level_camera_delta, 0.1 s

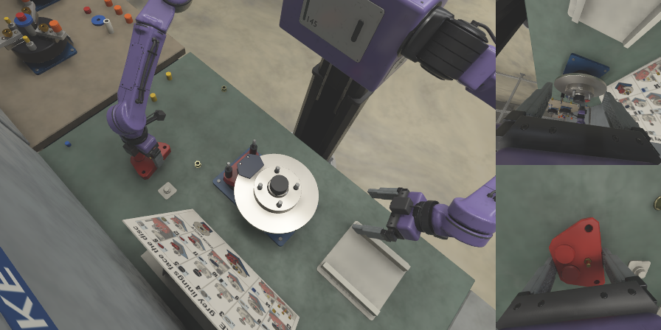R -277 862 445, 0 100 0, 85 0 -52, 84. L 320 689 219, -56 77 33, -51 0 -86, 94. Base. Camera 888, 4 90 44, 100 -5 0

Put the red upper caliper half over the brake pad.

R500493500500500500490 L500500500 B500500500
